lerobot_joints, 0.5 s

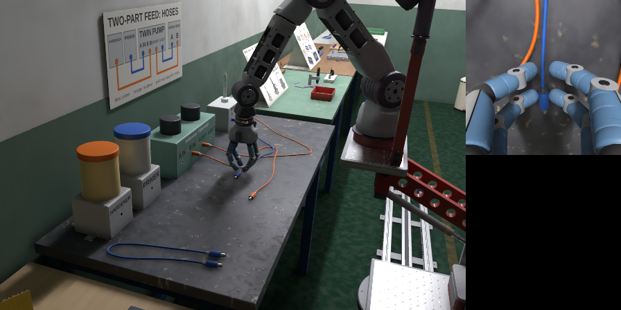R joints -34 38 115 0 28 -142, 687 276 31, -1 0 -100, -100 8 1, 12, tips 18 -14 146, 18 14 147, -18 14 147, -18 -14 147. Torso joints 430. Base. Camera 280 1584 654, 29 -87 -39, -94 -33 4
{"j1.pos": -33.7, "j2.pos": 38.1, "j3.pos": 114.8, "j4.pos": 0.2, "j5.pos": 27.6, "j6.pos": -141.9, "grip.pos": 10, "thumb_x.pos": 18.1, "thumb_y.pos": -13.7, "thumb_z.pos": 146.4, "index_x.pos": 18.4, "index_y.pos": 14.4, "index_z.pos": 146.5, "middle_x.pos": -18.4, "middle_y.pos": 14.0, "middle_z.pos": 146.9, "ring_x.pos": -18.4, "ring_y.pos": -14.3, "ring_z.pos": 146.9, "t1.pos": 430.0, "forward.pos": 0.0, "left.pos": 0.0, "turn_left.pos": 0.0}

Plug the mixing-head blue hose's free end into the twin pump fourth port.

{"j1.pos": -33.7, "j2.pos": 39.0, "j3.pos": 114.8, "j4.pos": 0.3, "j5.pos": 26.6, "j6.pos": -141.9, "grip.pos": 9, "thumb_x.pos": 18.1, "thumb_y.pos": -13.6, "thumb_z.pos": 146.4, "index_x.pos": 18.4, "index_y.pos": 14.1, "index_z.pos": 146.4, "middle_x.pos": -18.4, "middle_y.pos": 13.9, "middle_z.pos": 146.9, "ring_x.pos": -18.4, "ring_y.pos": -14.2, "ring_z.pos": 147.0, "t1.pos": 430.0, "forward.pos": 0.0, "left.pos": 0.1, "turn_left.pos": 0.0}
